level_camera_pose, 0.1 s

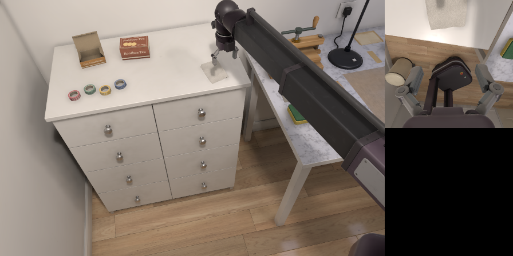R 84 730 894, 0 100 -1, 92 0 40, 70. Camera 1794, -4 78 62, 100 5 0
R521682473500600499592500540070

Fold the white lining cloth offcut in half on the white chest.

done
